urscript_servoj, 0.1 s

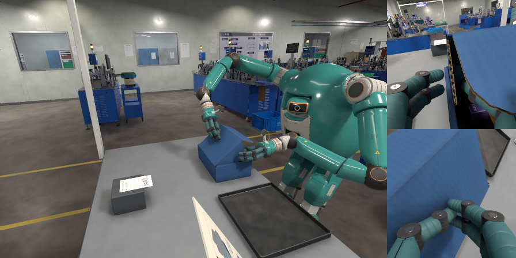R joints 122 40 -130 75 0 46 143, 552 -17 946, -7 60 -79, 76 55 35, 0, tips 0 -1 144, 12 2 145, -12 2 145. L joints 29 38 -47 127 -35 -65 150, 502 120 910, 98 -11 -17, -14 -98 -17, 21, tips 0 20 145, 12 -18 146, -12 -17 147. Torso joints 461. Base. Camera 903 810 1304, -26 -91 -33, -96 29 -3
servoj([2.1352, 0.7042, -2.2650, 1.3016, 0.0043, 0.8036, 2.4950]) # right
rq_move(255) # right
set_thumb([0.000, -0.001, 0.144]) # right
set_index([0.012, 0.002, 0.145]) # right
set_middle([-0.012, 0.002, 0.145]) # right
servoj([0.5049, 0.6716, -0.8256, 2.2190, -0.6117, -1.1372, 2.6158]) # left
rq_move(212) # left
set_thumb([0.000, 0.020, 0.145]) # left
set_index([0.012, -0.018, 0.146]) # left
set_middle([-0.012, -0.017, 0.147]) # left
set_torso([0.461])
set_base([0.000, 0.000, 0.0000])

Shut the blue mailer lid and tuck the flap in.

servoj([2.1349, 0.7045, -2.2646, 1.3021, 0.0044, 0.8026, 2.4947]) # right
set_thumb([0.000, 0.013, 0.135]) # right
set_index([0.012, -0.009, 0.140]) # right
set_middle([-0.012, -0.011, 0.139]) # right
servoj([0.5054, 0.6719, -0.8255, 2.2199, -0.6117, -1.1374, 2.6156]) # left
rq_move(207) # left
set_thumb([0.000, 0.021, 0.145]) # left
set_index([0.012, -0.020, 0.146]) # left
set_middle([-0.012, -0.020, 0.147]) # left
set_base([0.000, 0.000, 0.0001])
